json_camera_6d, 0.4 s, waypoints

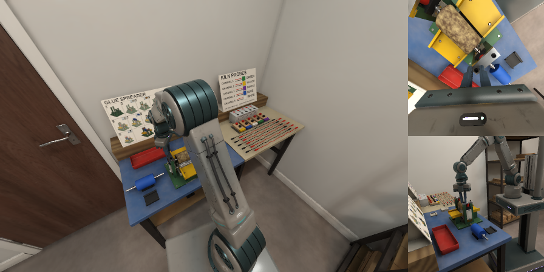R -198 81 739, 0 75 67, -14 66 -74, 16. Base. Camera 1542, 0 -75 -66
{"arm": {"position": [-0.198, 0.081, 0.739], "rotation": [0.990, 0.096, -0.105, -0.142, 0.660, -0.738], "gripper": 0.016}, "base": [0.000, 0.000, 0.000]}

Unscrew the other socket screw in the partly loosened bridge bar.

{"arm": {"position": [-0.199, 0.082, 0.739], "rotation": [0.982, -0.125, 0.145, 0.191, 0.656, -0.730], "gripper": 0.000}, "base": [0.000, 0.000, 0.000]}
